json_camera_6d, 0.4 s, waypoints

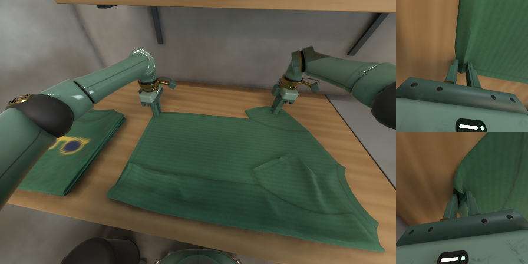R 349 -103 610, 0 64 77, -15 76 -63, 21. L -180 -88 598, 0 65 76, -16 75 -64, 19. Base. Head 0 50. Camera 415, 0 -64 -77
{"right": {"position": [0.349, -0.103, 0.610], "rotation": [0.988, 0.118, -0.095, -0.151, 0.759, -0.633], "gripper": 0.021}, "left": {"position": [-0.180, -0.088, 0.598], "rotation": [0.987, 0.121, -0.102, -0.158, 0.751, -0.641], "gripper": 0.019}, "base": [0.000, 0.000, 0.000], "head": [0.000, 0.873]}

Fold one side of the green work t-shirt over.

{"right": {"position": [0.349, -0.102, 0.612], "rotation": [0.988, 0.119, -0.095, -0.152, 0.760, -0.632], "gripper": 0.017}, "left": {"position": [-0.180, -0.086, 0.601], "rotation": [0.987, 0.121, -0.102, -0.158, 0.751, -0.641], "gripper": 0.014}, "base": [0.000, 0.000, 0.000], "head": [0.000, 0.873]}
